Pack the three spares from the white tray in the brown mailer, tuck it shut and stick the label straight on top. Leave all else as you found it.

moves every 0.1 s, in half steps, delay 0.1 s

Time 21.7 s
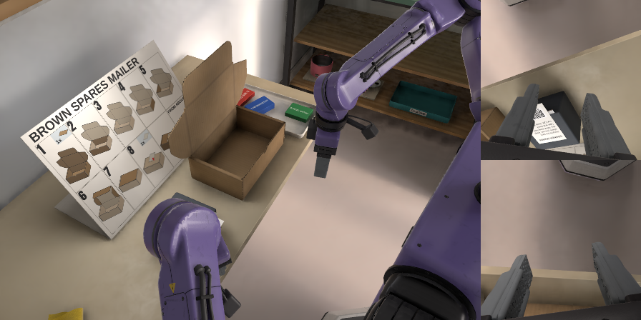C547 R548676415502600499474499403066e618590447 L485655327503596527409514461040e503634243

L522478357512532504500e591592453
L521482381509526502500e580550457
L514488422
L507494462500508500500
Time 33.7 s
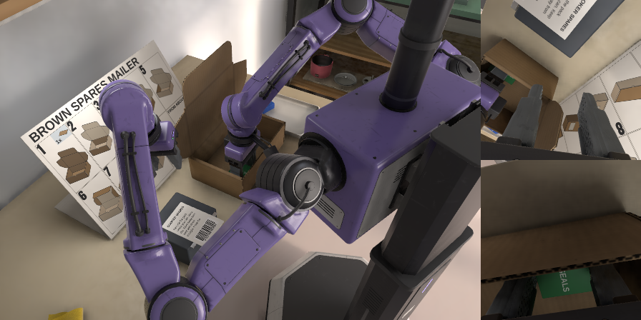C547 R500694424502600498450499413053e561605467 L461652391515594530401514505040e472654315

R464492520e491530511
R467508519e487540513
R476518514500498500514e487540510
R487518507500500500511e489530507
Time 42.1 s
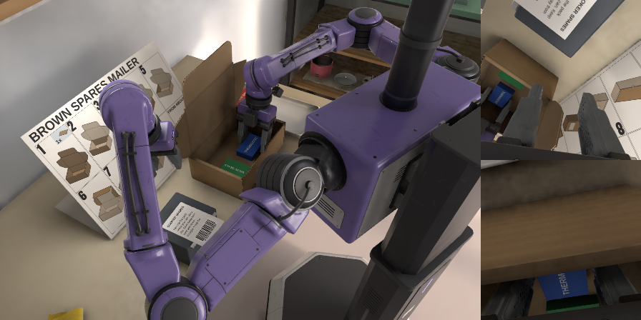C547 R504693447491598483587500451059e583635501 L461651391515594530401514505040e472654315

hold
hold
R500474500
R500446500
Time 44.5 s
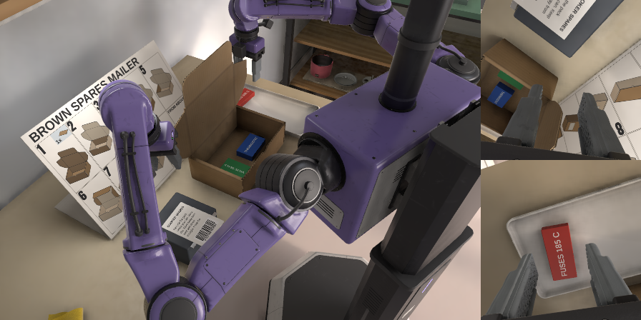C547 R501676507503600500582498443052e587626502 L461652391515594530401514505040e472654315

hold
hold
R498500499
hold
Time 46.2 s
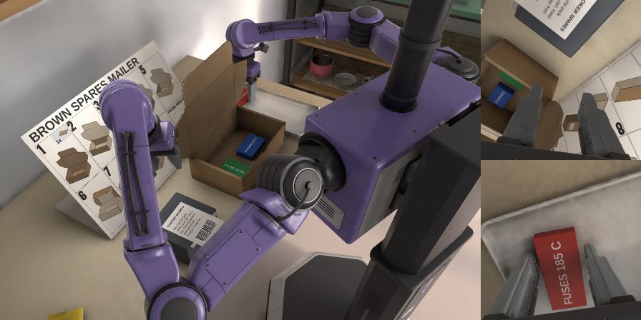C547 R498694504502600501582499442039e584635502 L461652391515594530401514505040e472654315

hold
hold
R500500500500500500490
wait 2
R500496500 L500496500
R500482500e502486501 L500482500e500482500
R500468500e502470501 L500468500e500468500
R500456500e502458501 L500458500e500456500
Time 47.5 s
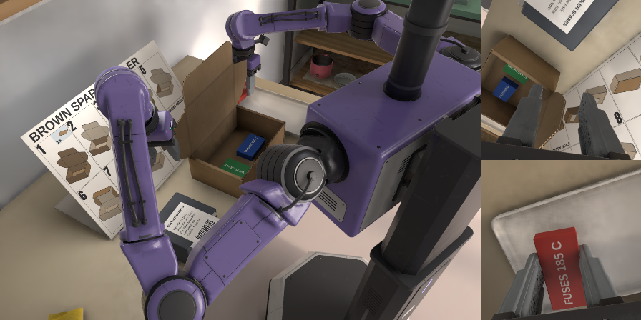C547 R498687504502600501582499442039e584629502 L461645391514594530401514505040e472648315

hold
hold
hold
R507480498
R517462495
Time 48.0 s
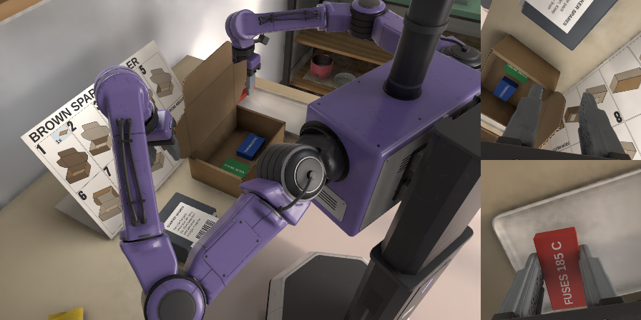C547 R498687504502600501582499442039e584628502 L461645391515594530401514505040e472648315

R542438490
R568426482e564458528
R589420479e585452532
R601420476e594452529
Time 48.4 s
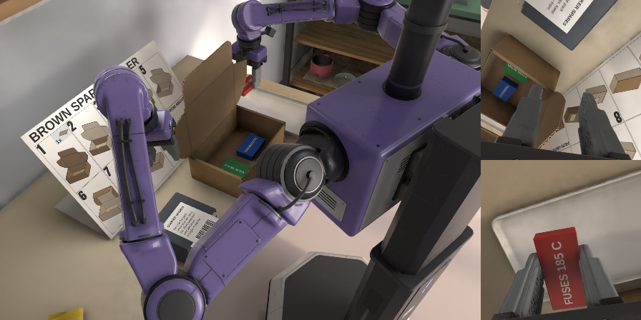C547 R504679502502600502582500442039e589624504 L461645391515594530401514505040e472648315

R605422474e597452523
R601426476e592456517
R575444480
R546466488
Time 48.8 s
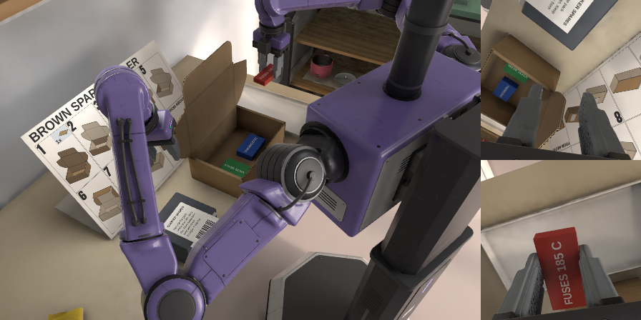C547 R520667498501600502582500442039e604617508 L461645391515594530401514505040e472648315

R519486495
hold
hold
hold
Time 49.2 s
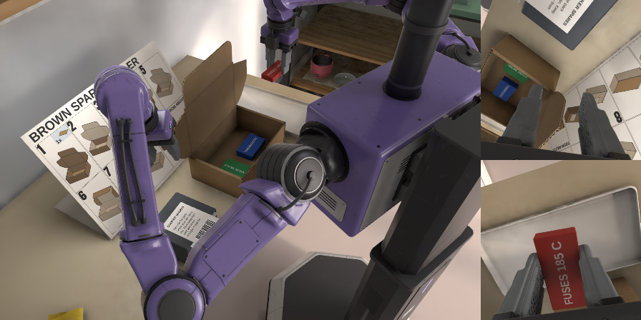C547 R523664498502600501582499443039e609614509 L461645391515594530401514505040e472648315

hold
hold
B496500504
B486500515
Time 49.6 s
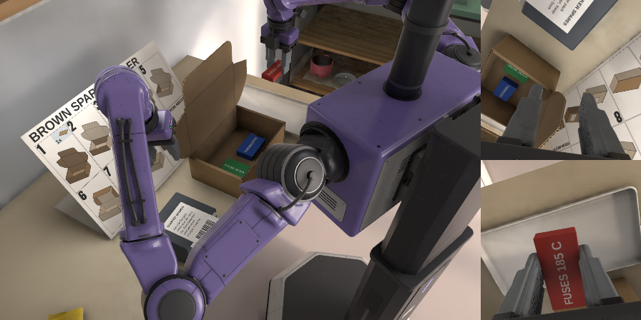C547 R523664498502600501582499442039e609614509 L461645391515594530401514505040e472648315

B470499531
R502494491 B455498546
L506496487 B444497557
R502494491 B439497561
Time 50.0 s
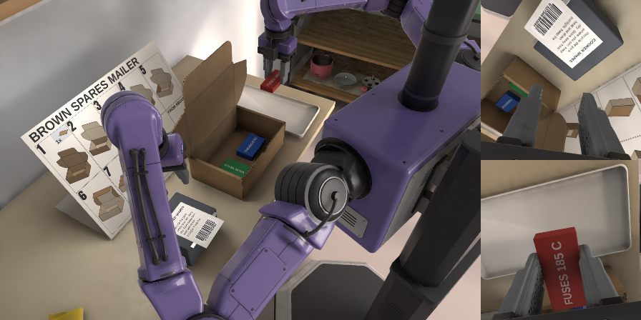C547 R521664482502600501587498450039e606614502 L469645370512594531401514495040e484648299

B439497562
B443497557
B453498548
B467499533
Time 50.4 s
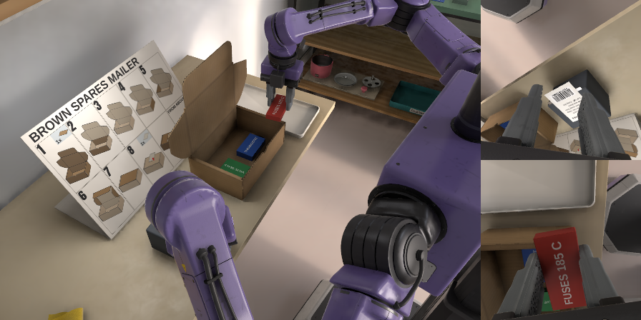C547 R522664452502600502594499466039e602614487 L490645332506594533403514479040e517648266

B483499516
R497506510 L494502511
hold
hold
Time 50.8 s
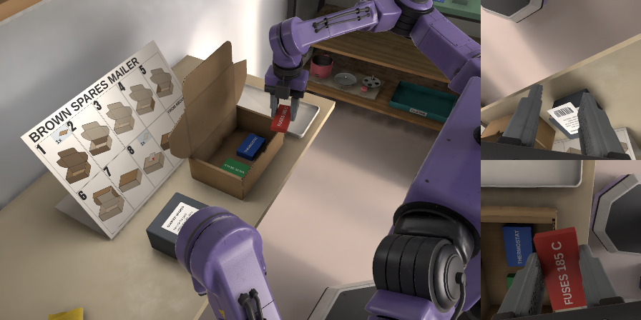C547 R524664444502600502595499470039e601614481 L497645324505594533404514475040e530648255

hold
hold
hold
R499500502
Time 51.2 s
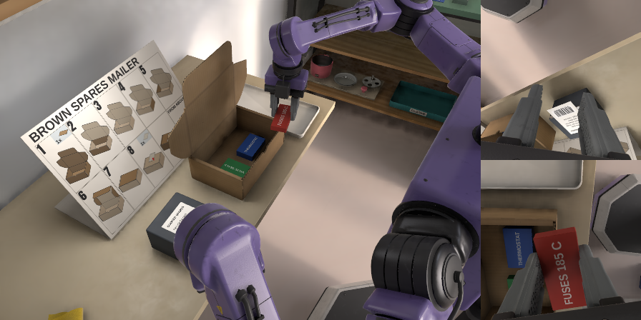C547 R524664445502600502595499470039e602614481 L497645324505594533404514475040e529648255

hold
hold
hold
hold
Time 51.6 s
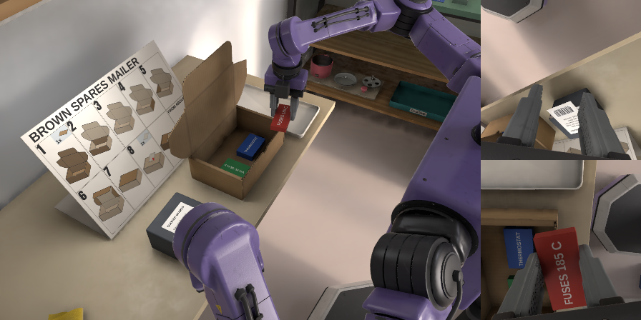C547 R524664445502600502595499470039e602614481 L496645324505594533404514475040e529648255

hold
R462508506500512500500 B500500500
R423518510500522500500
R388526516500532500500e415514450
R379528517500534500500e411518442
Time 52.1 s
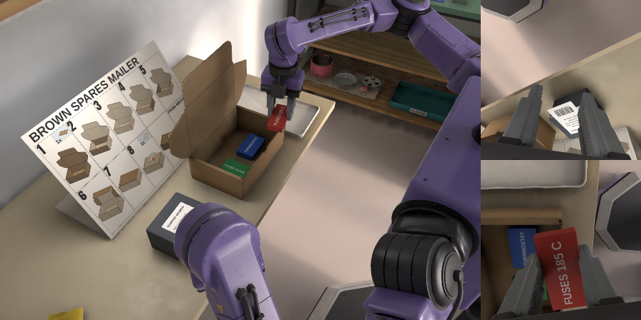C547 R520665445502600502594498466039e599614479 L497645324505594533404514475040e529648255

R409522512502526501500
R448512507
hold
hold
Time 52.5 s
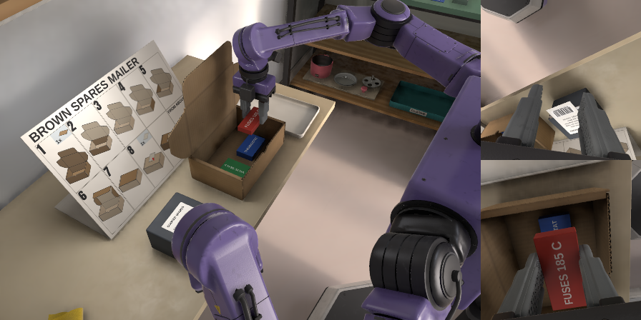C547 R505668448503600501588498452039e587616472 L496645324505594533404514475040e530648255

hold
hold
R498516499
R500534500
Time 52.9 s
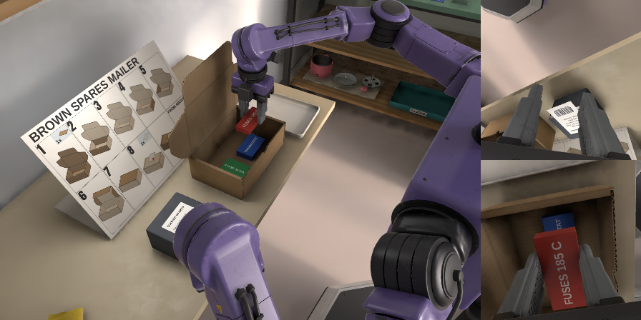C547 R504668448502600502587499451039e587616471 L496645324505594533404514475040e530648255

R500562500
R502582501e499546507
R500590500
R501584498
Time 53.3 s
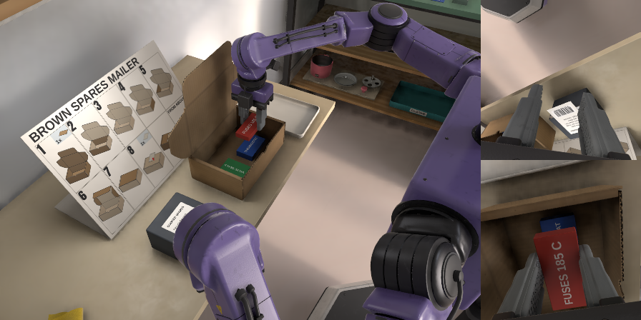C547 R504676448503600502588499452039e586620472 L496645324505594533404514475040e530648255

R501568498
R501552498499500502514
R501532498499500502510
R502518501
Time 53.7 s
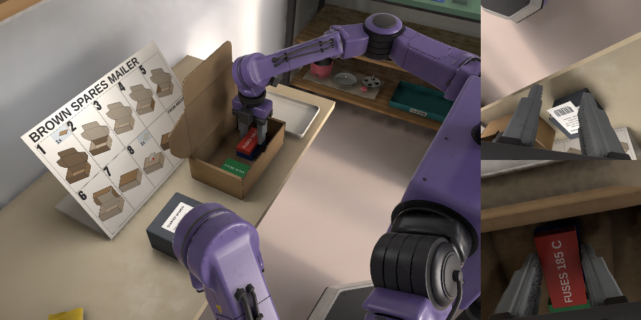C547 R504687448503600502587499452053e586626472 L496645324505594533404514475040e530648255

hold
hold
hold
hold
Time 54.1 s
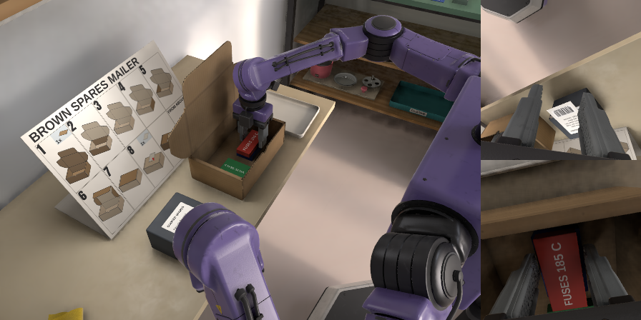C547 R504690448502600501587499452049e586627472 L496645324505594533404514475040e530648255

hold
R500474500 L489500524503506500500e483488505
R500446500 L476498550507514501500e468476511
R502406507e503456502 L460498586512522502500e448452517
R506380515500500500503e513444503 L446496613515530504500e436432526
R515368532495500503500e530444516 L438496629518534507500e429412531
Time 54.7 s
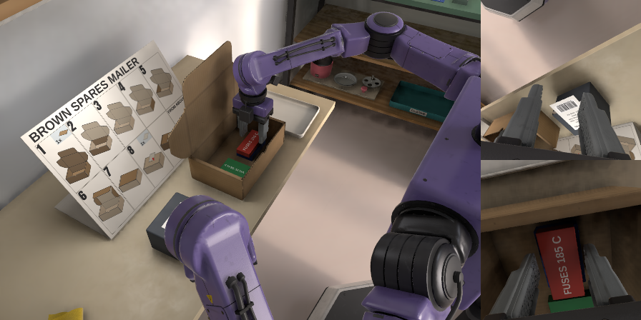C547 R504683448502600501587499452049e587624472 L494645330507593535403515480040e526645257

R524370550488500508494e549452529 L433496639521536506500
R532378569484502513500e564462538 L432496640521536506500
R539386582480502515494e576472543 L432498640521536506500
R543392590479502517500e577478541 L432498640522534507500
